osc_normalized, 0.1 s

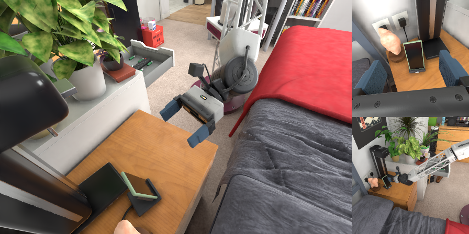R 923 -625 234, 40 -87 -28, -91 -42 0, 94. Camera 1154 -680 527, -66 14 -74, 23 97 -2

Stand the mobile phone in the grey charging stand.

[-0.011, 0.020, 0.063, 0.000, 0.000, 0.000, -0.99]
